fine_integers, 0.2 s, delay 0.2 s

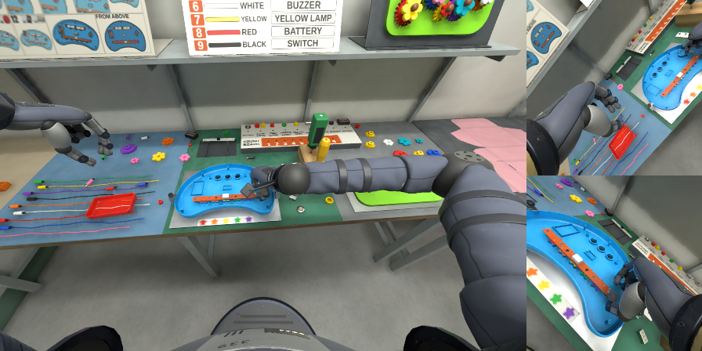R 480 21 49, 3 17 -98, 91 40 10, 7, tips 17 31 107, 18 63 108, 6 43 74, -10 41 65, -21 39 59. L 420 360 268, 0 0 -100, -97 25 0, 19, tips 15 -30 124, 24 -64 126, 7 -63 126, -10 -40 66, -22 -39 60. Base. Head 0 49. Camera 128 0 532, 66 0 -75, 0 -100 0
48018,2088,4902,-16651,-25731,-2538,694,1738,3129,10655,1788,6303,10812,646,4342,7367,-956,4065,6547,-2104,3938,5922,41985,36022,26762,-19273,24804,35,1873,1512,-3001,12446,2396,-6398,12580,659,-6350,12564,-971,-4039,6624,-2157,-3874,5956,0,0,0,1,8513

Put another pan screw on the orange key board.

49658,-585,10080,-16687,-25783,-2433,734,1741,3112,10674,1786,6306,10806,643,4353,7315,-958,3980,6600,-2149,3945,5878,41972,36015,26772,-19272,24803,33,1888,1541,-2922,12457,2399,-6363,12580,657,-6412,12568,-974,-4032,6541,-2138,-3872,5966,3,1,-3,17,8483
